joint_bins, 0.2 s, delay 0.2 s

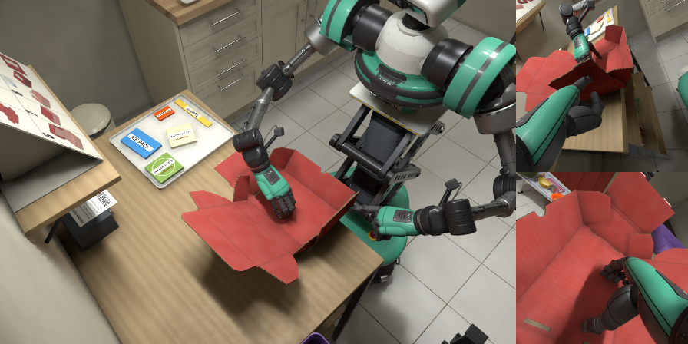R joints 50 23 -39 85 72 -82 -51, 515 -42 836, 0 2 -100, 4 100 2, 84, tips 16 -4 124, 21 95 126, 5 94 125, -12 96 122, -27 94 107. L joints 19 46 2 114 84 -90 -45, 433 244 910, 3 -7 -100, -33 94 -8, 0, tips 30 -83 87, 27 -142 99, 5 -40 64, -10 -38 59, -21 -38 54. Torso joints 233. Base. Camera 965 362 1785, -41 -44 -80, -71 70 -3

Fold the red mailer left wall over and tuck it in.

128 128 128 129 128 128 129 216 128 128 128 128 128 128 128 128 128 128 128 128 128 128 128 89 139 159 146 133 144 132 0 128 128 128 127 124 123 128 128 128 128 128 128 128 128 128 128 128 128 128
